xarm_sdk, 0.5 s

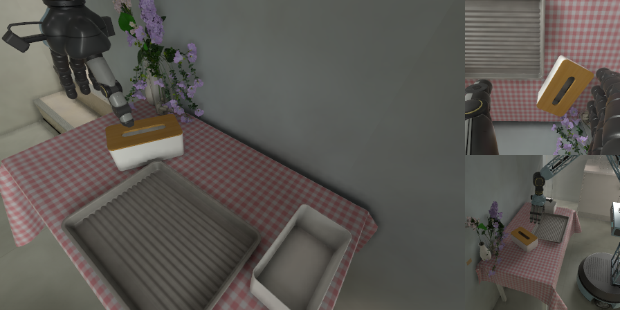R 722 200 286, 0 0 -100, 4 100 0, 152, tips 0 -92 176, 30 90 178, 0 90 178, -30 90 178. Camera 545 -284 550, 59 42 -69, 62 -78 6
arm.set_servo_cartesian([721.8, 199.7, 286.2, 180.0, -0.1, 177.7])
arm.set_gripper_position(850)
arm.move_thumb(0.0, -92.4, 176.0)
arm.move_index(30.3, 90.1, 178.2)
arm.move_middle(0.0, 90.1, 178.2)
arm.move_ring(-30.3, 90.1, 178.2)

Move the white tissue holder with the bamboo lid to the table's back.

arm.set_servo_cartesian([797.5, 253.0, 222.2, 180.0, -0.1, 161.4])
